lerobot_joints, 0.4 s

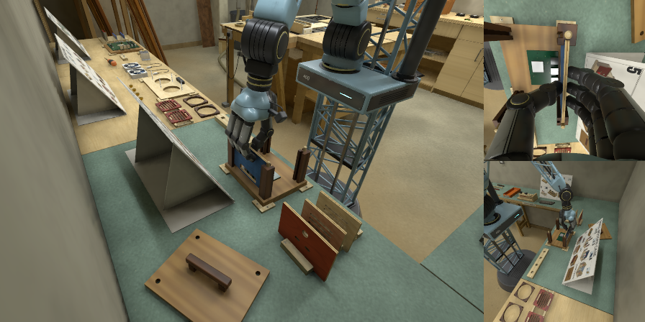R joints -16 26 6 117 -8 33 27, 614 203 138, 9 0 -100, 100 3 9, 1, tips 0 -13 175, 30 10 177, 0 11 178, -30 11 178. Torso joints 545. Base. Camera 949 692 554, -42 -67 -62, -85 52 2
{"j1.pos": -16.5, "j2.pos": 25.9, "j3.pos": 5.6, "j4.pos": 117.3, "j5.pos": -8.3, "j6.pos": 32.6, "j7.pos": 26.6, "grip.pos": 0, "thumb_x.pos": 0.0, "thumb_y.pos": -13.4, "thumb_z.pos": 175.1, "index_x.pos": 30.3, "index_y.pos": 10.3, "index_z.pos": 177.5, "middle_x.pos": 0.0, "middle_y.pos": 10.5, "middle_z.pos": 177.8, "ring_x.pos": -30.3, "ring_y.pos": 10.8, "ring_z.pos": 177.6, "t1.pos": 545.5, "forward.pos": 0.0, "left.pos": 0.0, "turn_left.pos": 0.0}

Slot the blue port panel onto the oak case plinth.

{"j1.pos": -16.6, "j2.pos": 27.0, "j3.pos": 5.3, "j4.pos": 117.5, "j5.pos": -8.6, "j6.pos": 31.2, "j7.pos": 26.8, "grip.pos": 0, "thumb_x.pos": 0.0, "thumb_y.pos": 0.5, "thumb_z.pos": 168.9, "index_x.pos": 30.3, "index_y.pos": 3.3, "index_z.pos": 175.5, "middle_x.pos": 0.0, "middle_y.pos": 2.5, "middle_z.pos": 174.7, "ring_x.pos": -30.3, "ring_y.pos": 2.8, "ring_z.pos": 174.6, "t1.pos": 545.5, "forward.pos": 0.1, "left.pos": 0.0, "turn_left.pos": 0.0}
